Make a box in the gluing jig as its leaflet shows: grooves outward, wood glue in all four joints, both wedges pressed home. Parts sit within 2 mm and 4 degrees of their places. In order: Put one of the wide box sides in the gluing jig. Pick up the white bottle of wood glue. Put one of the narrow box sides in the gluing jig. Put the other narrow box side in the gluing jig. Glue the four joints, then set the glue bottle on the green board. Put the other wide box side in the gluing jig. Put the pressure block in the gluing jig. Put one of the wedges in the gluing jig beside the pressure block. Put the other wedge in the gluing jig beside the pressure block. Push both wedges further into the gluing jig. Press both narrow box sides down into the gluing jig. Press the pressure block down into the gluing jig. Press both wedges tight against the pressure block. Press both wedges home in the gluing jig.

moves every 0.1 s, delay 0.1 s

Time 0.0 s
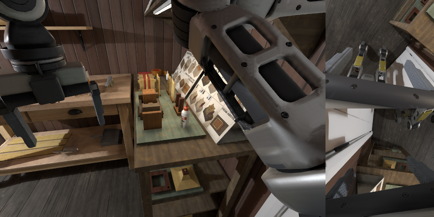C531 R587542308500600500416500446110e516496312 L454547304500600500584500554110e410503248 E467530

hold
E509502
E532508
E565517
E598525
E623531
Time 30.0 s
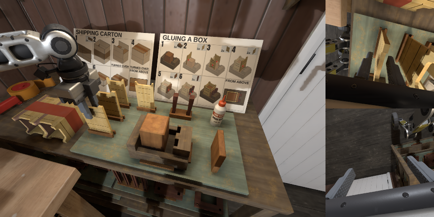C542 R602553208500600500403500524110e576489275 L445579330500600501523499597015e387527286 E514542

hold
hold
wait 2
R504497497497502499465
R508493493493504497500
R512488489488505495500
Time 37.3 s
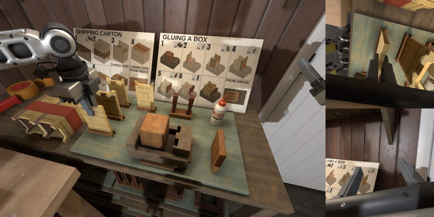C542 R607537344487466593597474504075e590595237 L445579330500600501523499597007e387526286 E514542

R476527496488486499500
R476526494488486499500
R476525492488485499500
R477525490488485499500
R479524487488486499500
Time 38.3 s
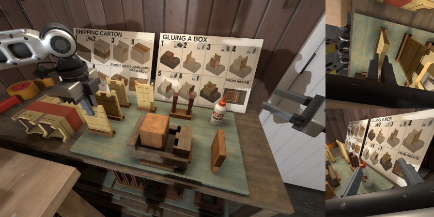C542 R581566333436509576575489565075e601591227 L445579330500600501523499597007e387526286 E514542

R488516481490489499500
R492510486493492500500
R496505493
R499502498499498500500
hold
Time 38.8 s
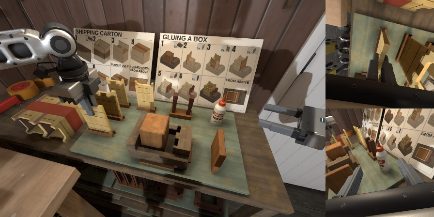C542 R575573324424520561563500578075e604589225 L445579330500600501523499597007e387526286 E514542

hold
R496504504
R492510508
R487516512
R483519514500501500500
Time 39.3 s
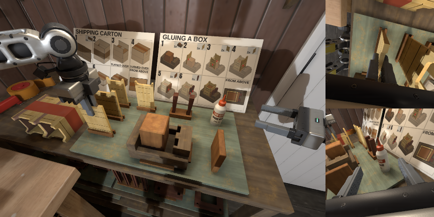C542 R574576326423521561562500579075e603590226 L445579330500600501523499597007e387526286 E514542

R481520516
R480520517
R479518518
R479516518
R478514519
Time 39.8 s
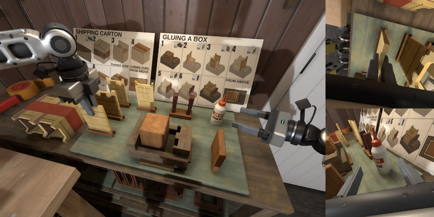C542 R563586335424520561562500578075e596593232 L445579330500600501523499597007e387526286 E514542

R478512520
R477510519
R477509519
R481507515
R487504511
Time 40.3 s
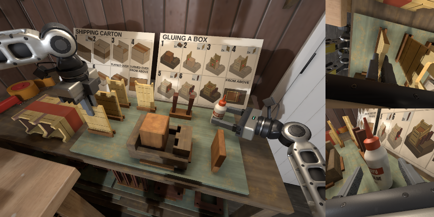C542 R551593345424520561562500578075e588595241 L445579330500600501523499597007e387526286 E514542

R493501506
hold
hold
hold
R500501499500500500497
R500501500500500500496
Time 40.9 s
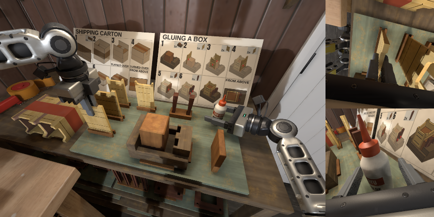C542 R547593348424521561563500578075e586595243 L445579330500600501523499597007e387526286 E514542

R500500500500500500508
R500499500500500500497
hold
R501500500500500500497
hold
